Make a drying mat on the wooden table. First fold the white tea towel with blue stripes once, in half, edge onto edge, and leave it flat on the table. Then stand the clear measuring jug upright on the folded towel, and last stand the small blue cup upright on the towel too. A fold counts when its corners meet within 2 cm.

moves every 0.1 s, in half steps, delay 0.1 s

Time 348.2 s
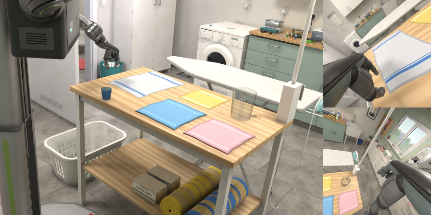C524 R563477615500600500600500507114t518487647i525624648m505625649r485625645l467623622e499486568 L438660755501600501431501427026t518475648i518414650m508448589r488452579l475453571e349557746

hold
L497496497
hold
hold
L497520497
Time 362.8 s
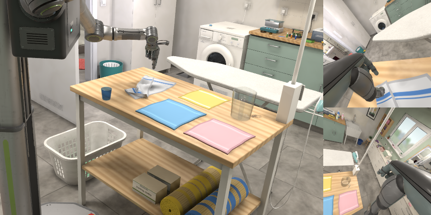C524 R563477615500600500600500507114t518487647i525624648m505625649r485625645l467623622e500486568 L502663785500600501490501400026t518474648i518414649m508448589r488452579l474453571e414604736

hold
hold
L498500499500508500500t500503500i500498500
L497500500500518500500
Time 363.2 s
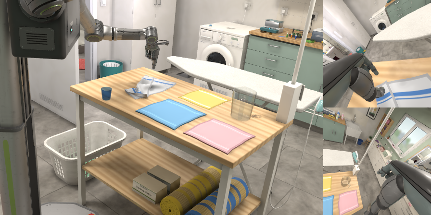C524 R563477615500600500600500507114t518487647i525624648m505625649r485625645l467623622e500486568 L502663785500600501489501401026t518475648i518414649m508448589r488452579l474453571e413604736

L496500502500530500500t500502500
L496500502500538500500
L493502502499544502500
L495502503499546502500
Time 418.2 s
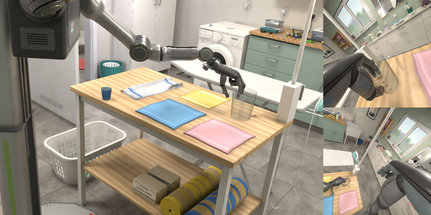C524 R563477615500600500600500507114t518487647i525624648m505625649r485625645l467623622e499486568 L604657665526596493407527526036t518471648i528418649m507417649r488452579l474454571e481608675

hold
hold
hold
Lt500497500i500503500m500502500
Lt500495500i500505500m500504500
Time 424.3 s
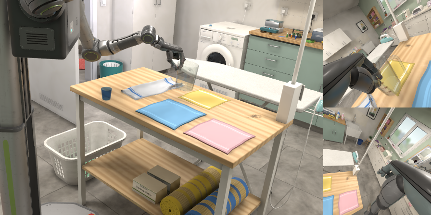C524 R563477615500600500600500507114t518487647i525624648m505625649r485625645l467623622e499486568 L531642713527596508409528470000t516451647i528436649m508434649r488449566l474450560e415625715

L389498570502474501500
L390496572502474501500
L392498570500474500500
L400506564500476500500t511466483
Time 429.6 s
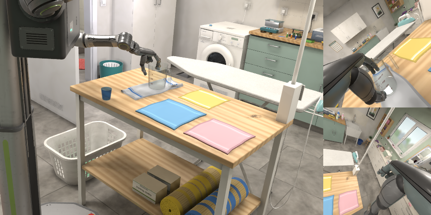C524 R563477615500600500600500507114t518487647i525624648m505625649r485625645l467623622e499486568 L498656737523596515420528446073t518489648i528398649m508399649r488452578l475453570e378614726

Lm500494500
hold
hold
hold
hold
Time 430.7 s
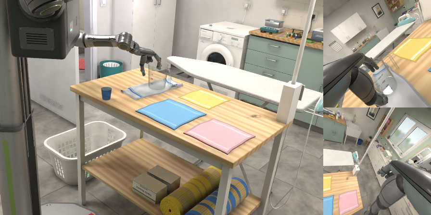C524 R563477615500600500600500507114t518487647i525624648m505625649r485625645l467623622e499486568 L498656737523596515420528446085t518496648i528393649m508393649r488452578l475454571e378614726

L498472499
L497448497
L497428497
L491424492502504501500
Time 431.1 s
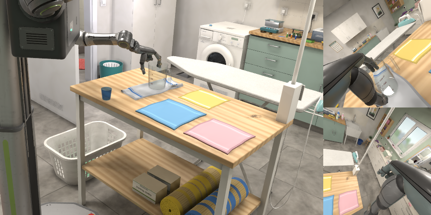C524 R563477615500600500600500507114t518487647i525624648m505625649r485625645l467623622e499486568 L498650737523596515421528446085t518496648i528393649m508393649r488452578l475454571e379609731

L470444474500516506500
L447474457499528507500
L429502444499536510500
L422520438498540511500
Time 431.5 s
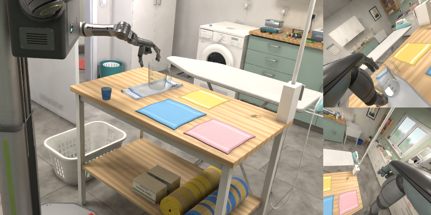C524 R563477615500600500600500507114t518487647i525624648m505625649r485625645l467623622e499486568 L492642732522597513414525455085t518496648i528393649m508393649r488452578l475454571e372597738

L419528435498542511500
L420530433498542511500
L422530435498542511500
L422532435498542511500
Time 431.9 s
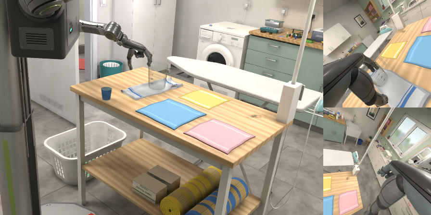C524 R562477614500600500600500507114t518487647i525624648m505625649r485625645l467623622e499486568 L478647721517598508404519478085t518496648i528393649m508393649r488452578l475454571e360591738

L422532435498542511500
L420532433498542511500
L420530433498544511500
L419530435498544511500
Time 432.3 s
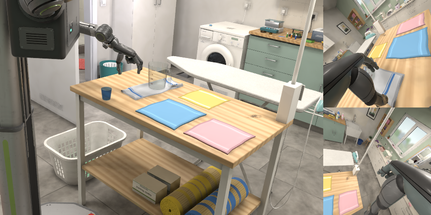C524 R563477615500600500600500507114t518487647i525624648m505625649r485625645l467623622e499486568 L464653709512599505401512503085t518496648i528393649m508393649r488452578l475454571e350588734

L422530435497542513500
L422532435497542513500
L423532433497542513500
L427528437498540511500
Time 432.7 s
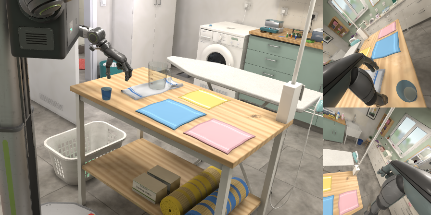C524 R563477615500600500600500507114t518487647i525624648m505625649r485625645l467623622e499486568 L450659698506600502404505528085t518496648i528393649m508393649r488452578l475454571e342589728

L439522448498532509500
L456516462498524506500
L474510478
hold
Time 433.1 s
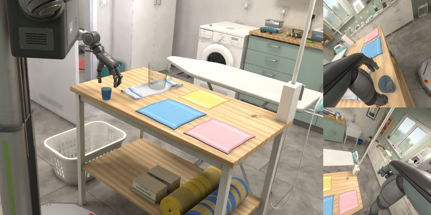C524 R562477614500600500600500507114t518487647i525624648m505625649r485625645l467623622e499486568 L441663690501600501410501544085t518496648i528393649m508393649r488452578l475454571e338591724

hold
hold
hold
L497514500
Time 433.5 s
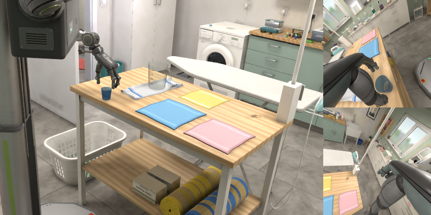C524 R563477615500600500600500507114t518487647i525624648m505625649r485625645l467623622e499486568 L440664689501600500411501546085t518496648i528393649m508393649r488452578l475454571e338592723

L497530500502500501500
L497546500
L497552500
L497548500
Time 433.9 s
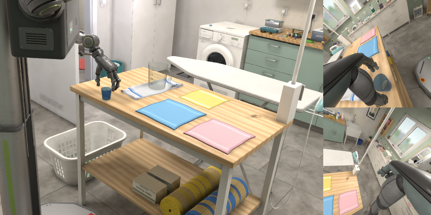C524 R563477614500600500600500507114t518487647i525624648m505625649r485625645l467623622e499486568 L440669690500600500411500546085t518496648i528393649m508393649r488452578l475454571e337598717

L498538499
L498522499
hold
L498502499
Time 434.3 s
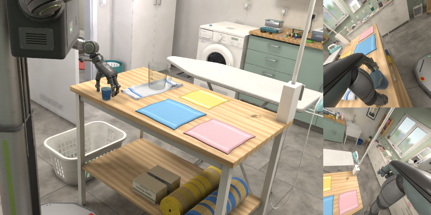C524 R563477614500600500600500507114t518487647i525624648m505625649r485625645l467623622e499486568 L439676690500600500411500547085t518496648i528393649m508393649r488452578l475454571e336602713

hold
hold
Lt500497500i500501500m500502500
Lt500494500i500505500m500505500
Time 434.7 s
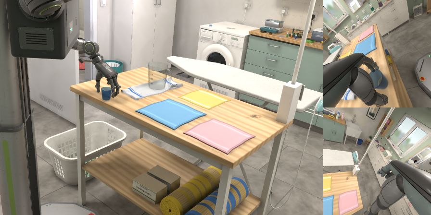C524 R563477615500600500600500507114t518487647i525624648m505625649r485625645l467623622e499486568 L440676690500600500411500546085t518496648i528393649m508393649r488452578l475454571e337602713

Lt500491500i500508500m500509500
Lt500490500i500510500m500510500
Lt500489500i500510500m500511500
Lt500489500i500511500m500511500
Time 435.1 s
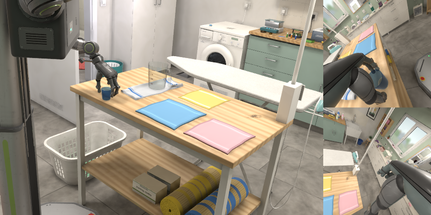C524 R563477615500600500600500507114t518487647i525624648m505625649r485625645l467623622e499486568 L440676690500600500411500546065t518485648i528403649m507403649r488452578l475454571e337602713

Lt500491500i500511500m500511500
Lt500491500i500505500m500505500
Lt500503500i500505500m500499500
Lt501488498i499507499m500506498r500500499l500500499
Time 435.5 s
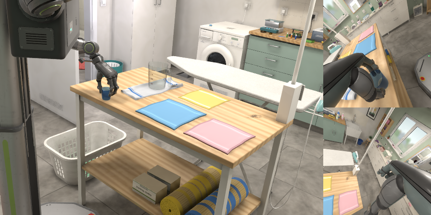C524 R563477615500600500600500507114t518487647i525624648m505625649r485625645l467623622e499486568 L440676690500600500411500546047t518477648i528413650m507412649r488452578l475454571e337602713

Lt502473493i499514497m499514496r500500497l500500497
Lt504460487i498518495m499519494r500500496l501500497
Li498518495l501499497
Lt504461487i498521494m500520493r500500497l501499497
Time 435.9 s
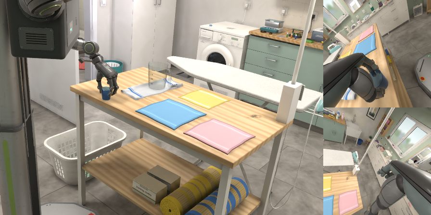C524 R563477615500600500600500507114t518487647i525624648m505625649r485625645l467623622e499486568 L440676690500600500411500546043t518475648i528415649m507414649r488453575l475453568e337602713

Lr500500497l501499497
Lt503462488r500500497l500500497
Lt503464489i497519495m499519494r500499497l500500497
Lt503467490i497518496m499518495r500499497
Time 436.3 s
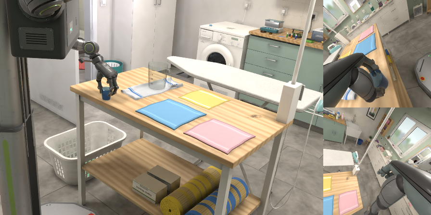C524 R563477615500600500600500507114t518487647i525624648m505625649r485625645l467623622e499486568 L440676690500600500411500546043t518475648i529415649m508414649r489453572l475452564e337602713

Lt502474493i498514497m499514496r500499497l500499497
Lt501480496i499511498m500511497r499499497
Lt501481496
Lt501480496r499498499l500499499
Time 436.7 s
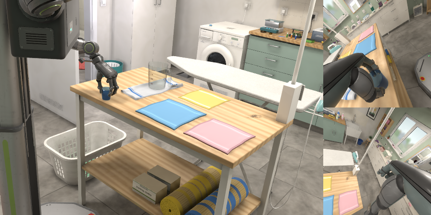C524 R563477615500600500600500507114t518487647i525624648m505625649r485625645l467623622e499486568 L440676690500600500411500546044t518476648i528415649m507414649r488451568l474452561e337602713

Lt502476494i498512497m500512496r500498499
Lt503469492i498515496m499515495l500499500
Lt503465490i498517496m499517495r500499499
Lt504463488i498518495m499518494
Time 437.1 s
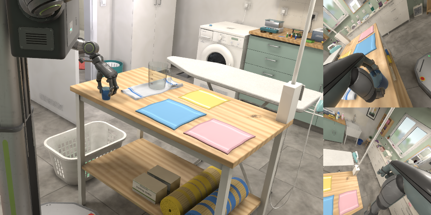C524 R563477615500600500600500507114t518487647i525624648m505625649r485625645l467623622e499486568 L440676690500600500411500546043t518476648i528415649m507415649r488449567l474450560e337602713

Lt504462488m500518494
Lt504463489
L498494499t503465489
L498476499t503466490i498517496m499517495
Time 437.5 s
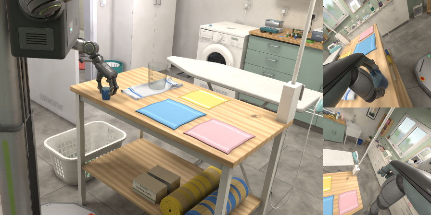C524 R563477615500600500600500507114t518487647i525624648m505625649r485625645l467623622e499486568 L440676690500600500411500546043t518476648i529416649m508415649r488449566l474450560e337602713

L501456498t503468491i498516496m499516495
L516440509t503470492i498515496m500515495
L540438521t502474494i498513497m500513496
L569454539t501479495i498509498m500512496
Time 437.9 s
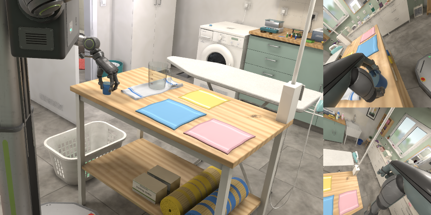C524 R562477614500600500600500507114t518487647i525624648m505625649r485625645l467623622e499486568 L442667692500600500411500546041t519475648i528417649m507415649r488449566l474450560e340595722

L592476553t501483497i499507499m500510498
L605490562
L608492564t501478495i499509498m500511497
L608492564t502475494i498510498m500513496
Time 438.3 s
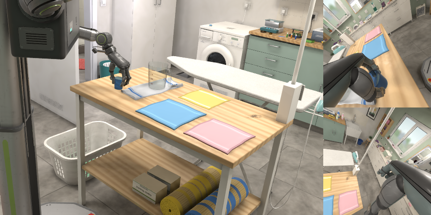C524 R563477615500600500600500507114t518487647i525624648m505625649r485625645l467623622e499486568 L457665701500600500411500547042t518476648i529417649m507414649r488449566l474450560e352595731

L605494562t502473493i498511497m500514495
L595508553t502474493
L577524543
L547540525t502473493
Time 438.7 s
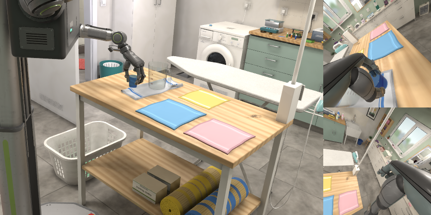C524 R563477615500600500600500507114t518487647i525624648m505625649r485625645l467623622e499486568 L477666712499600500412499547041t519475648i528417649m507415649r488449566l474450560e373601735

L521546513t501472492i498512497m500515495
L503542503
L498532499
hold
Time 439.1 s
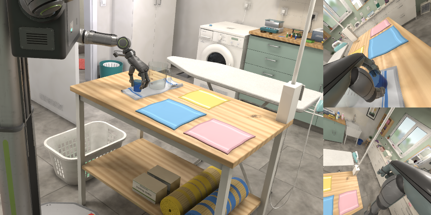C524 R563477615500600500600500507114t518487647i525624648m505625649r485625645l467623622e499486568 L480674714500600500412500547041t519475648i528417649m507415649r488449566l474450560e375608731

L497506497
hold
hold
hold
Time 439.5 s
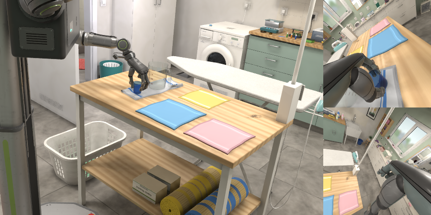C524 R563477614500600500600500507114t518487647i525624648m505625649r485625645l467623622e499486568 L480675714500600500411500547041t519475648i528417649m507415649r488449566l474450560e375609730

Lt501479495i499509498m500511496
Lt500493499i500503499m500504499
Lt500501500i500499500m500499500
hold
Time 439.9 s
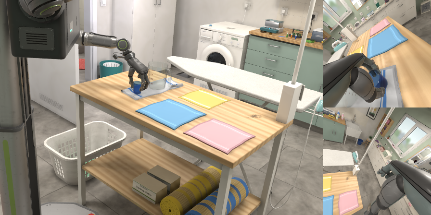C524 R563477615500600500600500507114t518487647i525624648m505625649r485625645l467623622e499486568 L480675714500600500411500546044t518477648i528416649m507414649r488449566l474450560e375609730

Li500499500
Lt500500499i500499500m500499500
Lt500502500i500497500m500497500
Lt500506500i500493500m500493500r500502503l501502502
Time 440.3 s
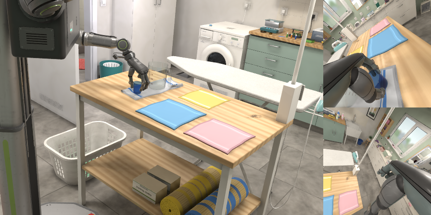C524 R563477615500600500600500507114t518487647i525624648m505625649r485625645l467623622e499486568 L480675714500600500411500546047t519478647i528414649m507412649r488449566l474450560e375609730

Lt500509500i500490500m500491499r500501505l500501504
Lt500510500i500488500m500490500r500503506l501503504
Lt499510500i500488500m500490500r500501507l501501506
Li500491500m500492500l500500504
